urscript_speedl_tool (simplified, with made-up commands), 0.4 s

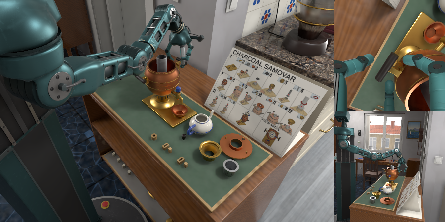R 63 570 977, 5 100 -2, -77 3 -64, 61, tips 0 -41 152, 32 19 152, -33 19 152. Base. Camera 778, 0 67 74, 100 0 0

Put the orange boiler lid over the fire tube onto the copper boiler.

speedl(in_tool([0.005, -0.001, -0.040, 0.00, 0.00, 0.00]), a=5)
rq_move(141)
set_thumb([0.000, 0.002, 0.000])
set_index([0.000, 0.000, 0.000])
set_middle([0.000, 0.000, 0.000])
set_base([0.000, 0.000, 0.000])
